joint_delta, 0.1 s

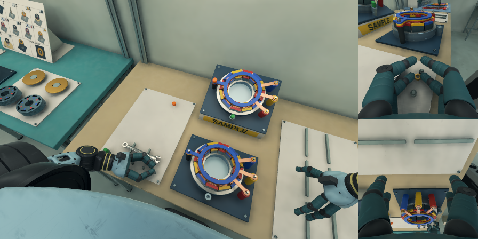R joints 81 85 -106 123 -92 60 35, 351 -290 987, 0 26 -97, -100 1 0, 112, tips 19 -66 132, 19 66 131, -19 66 131, -19 -66 131. L joints -46 55 -7 106 139 -46 -36, 255 197 913, 31 -89 -34, -94 -33 0, 6, tips 19 12 130, 19 -10 129, -19 -14 130, -19 12 130. Torso joints 843. Base. Camera 117 26 1531, 51 21 -83, 38 -93 0

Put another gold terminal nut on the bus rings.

Rt500500500i500500500m500500500r500499500 L490504509508503502502502t500501500i500500500m500503499r500497499 B500500500
